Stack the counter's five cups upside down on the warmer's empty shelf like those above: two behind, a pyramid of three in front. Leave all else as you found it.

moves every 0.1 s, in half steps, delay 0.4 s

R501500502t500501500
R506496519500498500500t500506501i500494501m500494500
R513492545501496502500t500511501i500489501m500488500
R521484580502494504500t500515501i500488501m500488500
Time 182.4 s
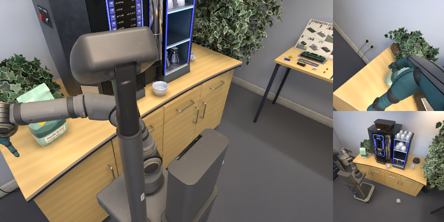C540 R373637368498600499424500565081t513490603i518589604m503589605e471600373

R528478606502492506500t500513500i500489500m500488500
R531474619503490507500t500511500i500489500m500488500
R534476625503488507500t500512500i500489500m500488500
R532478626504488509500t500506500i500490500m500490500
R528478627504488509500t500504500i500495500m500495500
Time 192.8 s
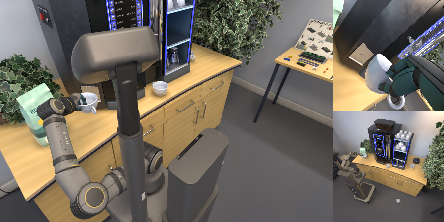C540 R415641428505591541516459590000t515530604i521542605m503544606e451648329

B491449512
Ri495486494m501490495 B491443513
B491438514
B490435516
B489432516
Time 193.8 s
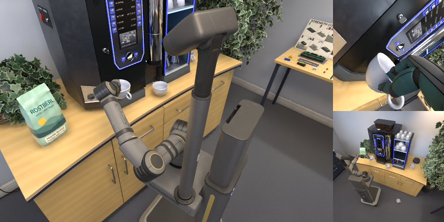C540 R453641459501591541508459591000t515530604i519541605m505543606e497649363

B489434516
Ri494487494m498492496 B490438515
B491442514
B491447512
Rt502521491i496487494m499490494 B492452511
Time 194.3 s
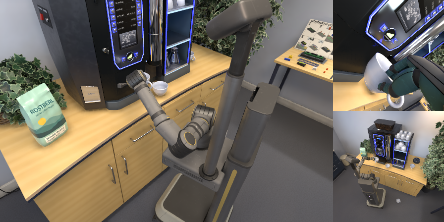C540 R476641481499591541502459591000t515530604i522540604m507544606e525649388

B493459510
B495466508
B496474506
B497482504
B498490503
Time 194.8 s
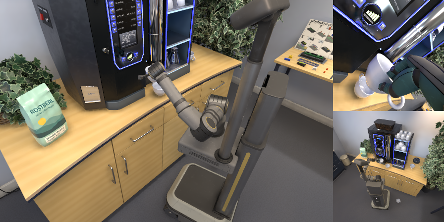C540 R492641499497591541498459591000t514530604i519542605m504543605e545649408

hold
hold
hold
hold
hold
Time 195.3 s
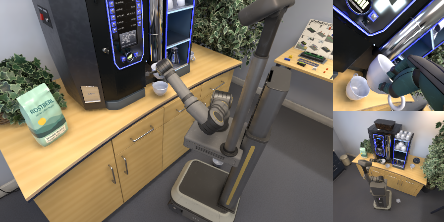C540 R496641504496591541497459591000t514530604i519542605m504543605e551649414

R498504501487502499500
R497510499470506500500
R502518504449516502500
R511522511436524503500
R524526520429532506500
R538524532426536510500
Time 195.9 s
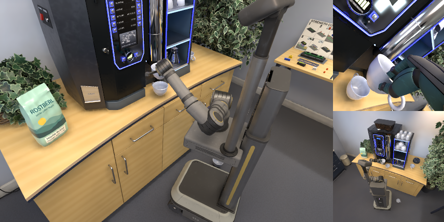C540 R496641503497593537497463593000t514530604i519542605m504543605e550645415

R553522543428542514500
R565518551430544519500
R575514559434548524500
R584512569436550529500t501522491i498488494
R587506576440550532500
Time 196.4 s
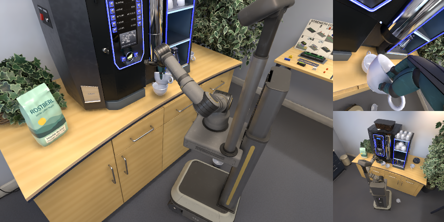C540 R502648507493598481523520595000t514531604i519541605m504543605e543627430

R588502580444552537500
R590500579450552541500t501520491i502489495
R595500575453554544500
R597498574457554547500
R598496576461554551500i500487494
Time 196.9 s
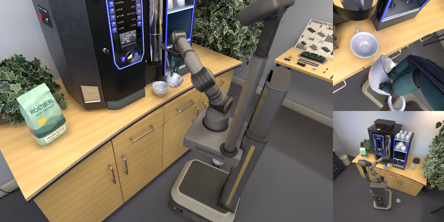C540 R520651521458573446543569559000t514532604i514543605m504542604e544610453

R593494580467554555500
R588490580472556557500
R579486579478556560500
R570482577481554562500
R561478576486554565500e614522523
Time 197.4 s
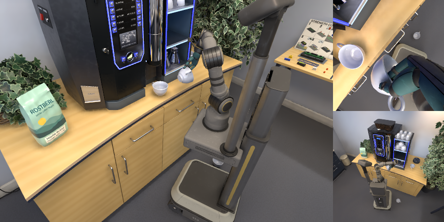C540 R538650536419534453529594517000t514532604i515543605m504542605e564599476

R553474578493554564500t500519491m501493496e585522516
R540468574498554566500e562520508
R527464569505552567500
R513458562510552570500t499521491i502489496m499495498
R499452559516550569500
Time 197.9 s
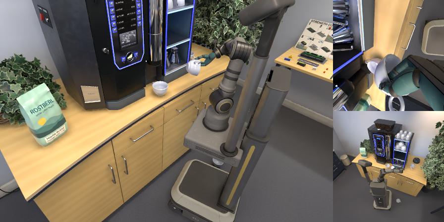C540 R555645557403477495478597498000t514532604i514543605m504542604e595602485

R484444555521548569500e534518507
R467436549526544567500i501488495m500493497e532522519
R446432536530540565500e531526532
R431432523531536563500
R427442512528530551500
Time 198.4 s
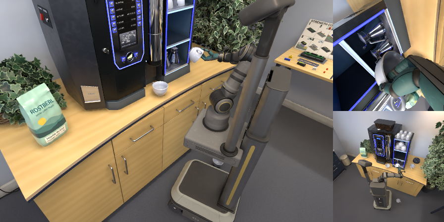C540 R559635571429434523436575519000t513531604i516542605m504543605e606606486

R433454505523522538500
R454472500513512521500
R476486499
hold
hold
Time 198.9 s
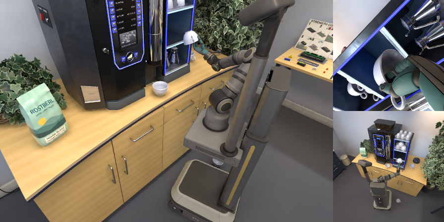C540 R548620578475405518420531551000t513531604i517542605m505543605e612614497

hold
hold
hold
R497500499
hold
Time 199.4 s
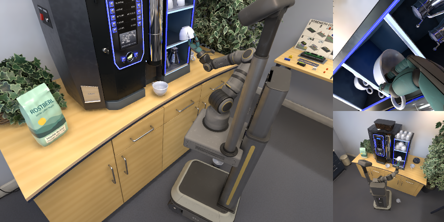C540 R543617577481403516420525555000t513531604i517542605m505543605e612615499

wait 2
R490508517497500499500
R483518538495500493500
R476526556492502491500t501522490i500490495
R476528560491502489500
R476526560490502487500
R479526557490500487500i497492496m499493496
R484526539490500487500e486502517
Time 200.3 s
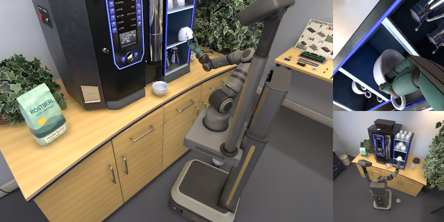C540 R541620583478404518421529555000t513531604i518541605m505543605e611617503

R492530521490500487500
R496530506490500487500i500489496
R498530501490500487500
R500520500t502519491i500487494
hold
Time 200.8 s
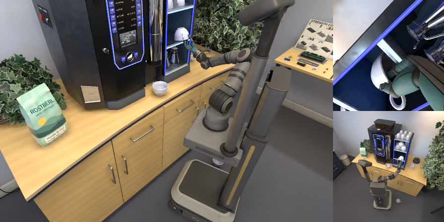C540 R537627593469408525425540553000t512532604i516543605m504543605e609620509

hold
Rt500521491i495489495
hold
R498500501500500500500
hold
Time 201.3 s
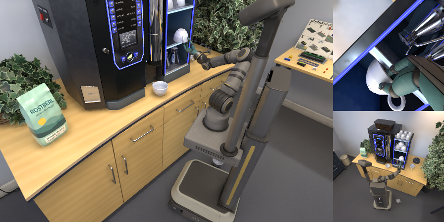C540 R537631593464411528427546551000t515531604i522542605m504543605e609619508

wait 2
Rt501517493m500492496
Rt500507497i500495498m500497498
Rt500499500i500501500m500501500
Rt500499500m500501500
Rt500499500i500502500m500502500
Rt500498500i500502500m500502500
Rt500496500i500505500m500505500
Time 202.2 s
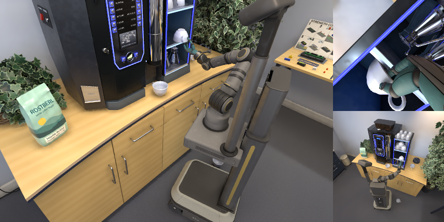C540 R537631593464411528427546551002t514530604i518545606m504546606e609619508

Rt499493501i500508500m500507500
hold
Rt499498501m499505500
R496502502t500501500m499504500
R496520502499500498500m499504500
R497542499m499505500
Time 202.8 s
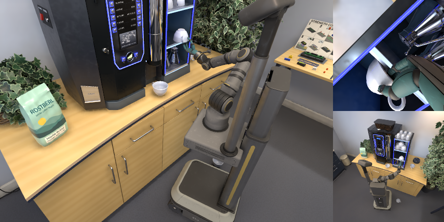C540 R537631593464411528427546551014t513524604i518552605m504550605e609619508

R507550491
R518544481m500505501
R534526468503504492500m500501501
R543510458508506483500m501498500e502466454
R542492460517512464500
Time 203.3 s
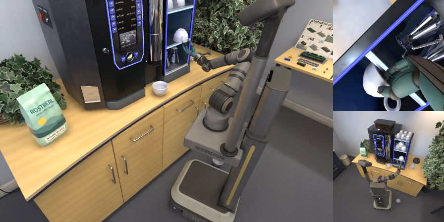C540 R537636593463412529427547550016t513525604i518553606m503554605e610622510

R535480470527518447500
R530470479534522433500
R526468478538524427500
R523466482537526423500e386430421
R514464483537528423500
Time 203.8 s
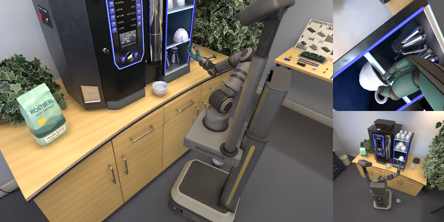C540 R546639585448418524441554560016t513525604i518553606m504554605e609614500

R506462489532532423500
R499462492531536424500e288490442
R490462498529538425500e297520447
R487458499531538426500e329544447
R487456501531538426500
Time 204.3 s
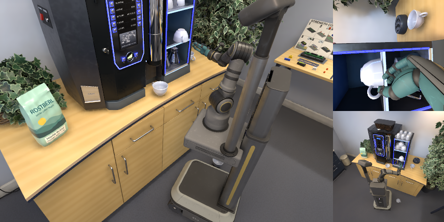C540 R551631581413455520491554584016t513525604i518553606m504554605e581599482

R485458500530538427500
R485460500528538429500
R484464503527536432500
R486470502523530442500
R488478503517522458500
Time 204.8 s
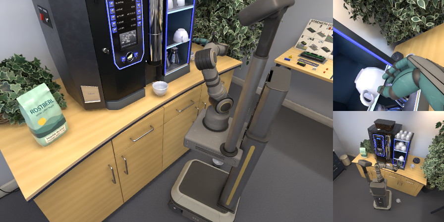C540 R550624581410503543542522588016t513525604i518554606m504554605e542608469

R494486501511514474500
hold
hold
hold
hold
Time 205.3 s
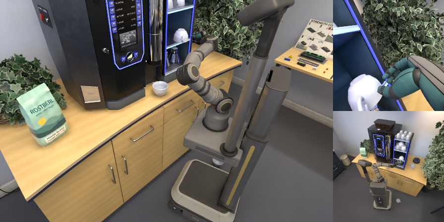C540 R548617581428529563562486577016t513525604i518554606m504554605e527622464

hold
hold
R502502504
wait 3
R483500516t500498500i500502500m500501500
R466500532t500492500i500507500m500507500
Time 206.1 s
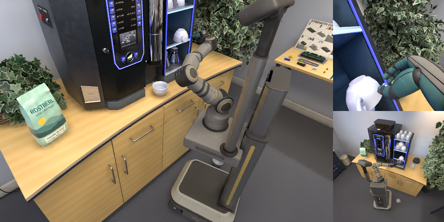C540 R548617582429529564562484577016t513525604i518554606m504554605e527622464

R451498547t500491500i500508500m500509500
R448496551m500507500
R447498555
R448500557
R451500558i500501500
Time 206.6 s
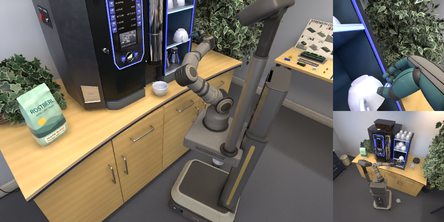C540 R543617586429529564562484577027t513520605i518559606m504559605e526622466

R451502558
R450502561
R451502562
R454500561501500502500t499501500
R457498557
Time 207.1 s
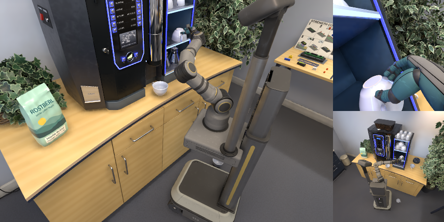C540 R530617600429529564562484577035t513516604i518562606m504563605e526622474

R458498555
R459500552e500516550
R460502550t499501500e498520546
R458504544e499522544
R456502540t500502500e502520540
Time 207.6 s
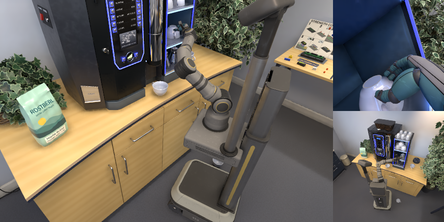C540 R521617612429529564562485577034t513516605i518562606m504563605e527623485

R456498540e503522542
R458496540e504524544
R464496537
R478498525
R493500509
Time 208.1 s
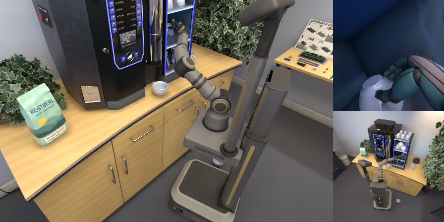C540 R511617622429529564562485577034t513517605i518562606m504563605e527628495

R515498485
R534498464
R552498448t500499500e496464441
R559502440e499466435
R563502434e500470433
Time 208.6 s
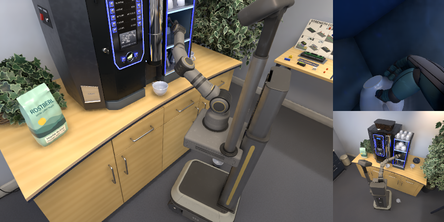C540 R507617626429529564562485577033t513517605i518562606m504563605e527630500

R567502428e501472430
R569500423e501478430
R572500419e503482431
R577496415e506484432
R582492413e508486433
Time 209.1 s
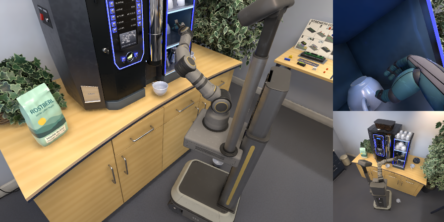C540 R520617612429528564562484577034t513516605i518562606m504563605e527623485

R583490410e507492436
R578494412
R567494422
R552494439
R533496464
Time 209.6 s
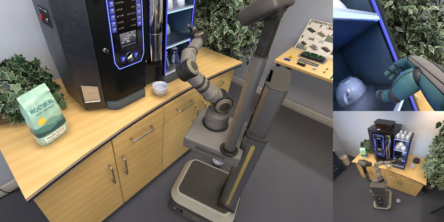C540 R538616593429528564563484576034t513516605i518562606m504563605e528619469

R515498485
hold
hold
hold
B500501498
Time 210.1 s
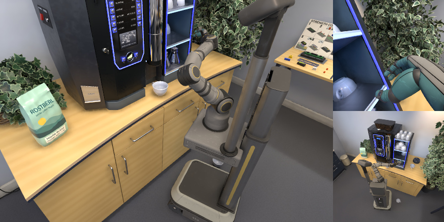C540 R549615580429528564563484576034t513516605i518562606m504563605e529620462

B499503490
B497506479
B496510468
B495513457
B495516448
B494518440
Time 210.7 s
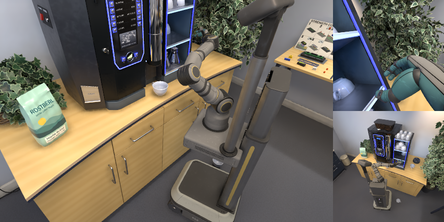C540 R553615580431529566565485575034t513516605i518562606m504563605e529620462

B493521433
B492522427
B492524422
B492524420
B492525419
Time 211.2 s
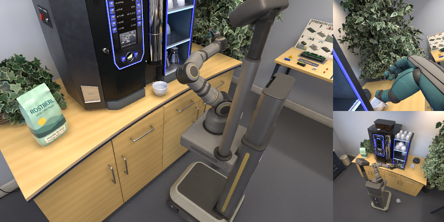C540 R577615575447529580580485558034t513516605i518562606m504563605e528620465

B492524420
B492524423
B493522427
B493521432
B494519440
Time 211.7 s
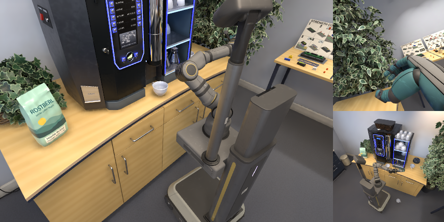C540 R604615563470529591592484535034t513516605i518562606m504563605e527620470

B494516448
B495512457
B496509468
B498507479
B499503490
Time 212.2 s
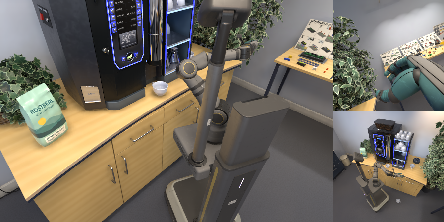C540 R625615544495529596598484510034t513516605i518562606m504563605e528620474

hold
hold
hold
hold
R501502502
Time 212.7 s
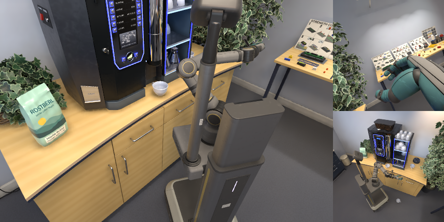C540 R630615540500529596599485505034t513516605i518562606m504563605e528620475

R498516510493496499500
R491546525481488497500e509490496
R480586545465478495500e518480492
R461628560450464491500e528470488
R430660571440446487500e536464487
R390680573433426481500e545460483
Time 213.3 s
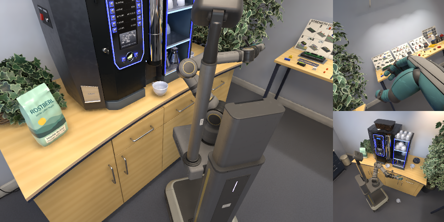C540 R629617541498531595598484507034t513516605i518562606m504563605e529619475

R347684565434406474500e551458478
R304674549443386468500e556456474
R268648527459368465500e562458471
R244612501478356464500e566460467
R235572474498350464500e568464465
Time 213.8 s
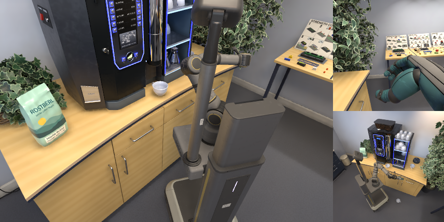C540 R613650555472568568585485550034t513516605i518562606m504563605e537611472

R242532451516350467500e566468465
R261496435532356473500e563474464
R291472424543368479500e558480467
R327458420548386486500e549486468
R364454426546406491500e539490475
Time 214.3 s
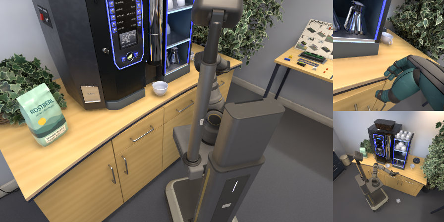C540 R551680555459591504481487597034t513516605i518562606m504563605e551603465

R401460440538430497500
R440470461526454500500
R470484480513476501500
hold
hold
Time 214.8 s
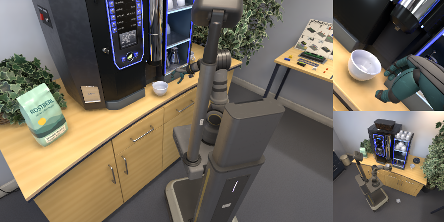C540 R514673538468595505416470546034t513516605i518562606m504563605e562599458

hold
R494526501501506502500
R485554500501512502500
R485572500501512502500
R492572501501508502500
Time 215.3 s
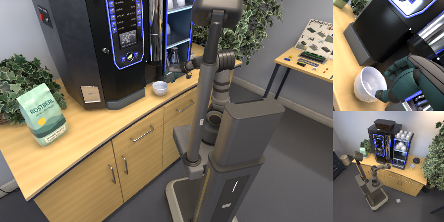C540 R508670534467594508411466530034t513516605i518562606m504563605e563599457

R496566502
R499556503
R498536501500502500500
R501516502
hold
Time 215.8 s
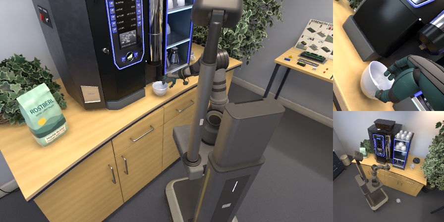C540 R506684534466593511413465535034t513516605i518562606m504563605e554601462

hold
hold
hold
hold
R500498500
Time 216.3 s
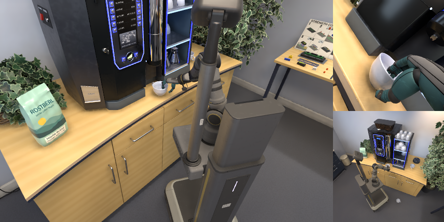C540 R506688535466593511414465536034t513516605i518562606m504563605e550603464

hold
R500498500
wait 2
Rt500505500i500494500m500495500
hold
Rt500505500i500494500
Rt500505500i500494500m500495500
Rt500504500i500494500
Rt500504500i500494500m500495500
Rt500504500i500493500m500495500
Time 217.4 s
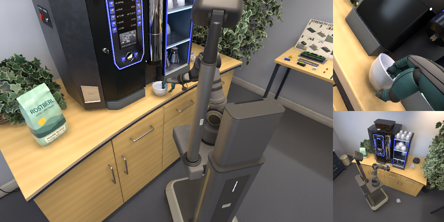C540 R506688534466593511414465536024t513521605i518557606m504558605e550603464

Rt500505500i500493500m500495500
Rt500505500i500493499m500495500
Rt500505500i500494499m500495500
Rt500505500i500498499m500495500
Rt500505500m500495500
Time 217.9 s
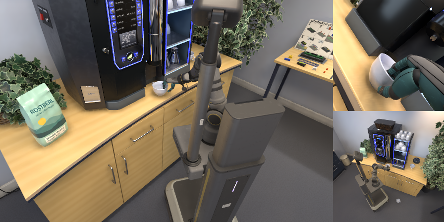C540 R506688534466593511414465536012t513526605i518549606m504552605e550603464

Rt500500499m500495500
Rt500508497i499493498m500499499
R501484502t501516493i498487495m500497497
R503460501t502523490i498484493m500495496
R508438494497500497500t503521491
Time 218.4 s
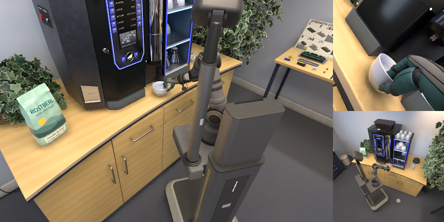C540 R506688534466594511414465536002t513531605i518546606m504545605e550603464

R519428483494504492500
R538444466490512481500m500493496
R561472450482522468500
R577490445476534460500
R583490449473544457500e555504424
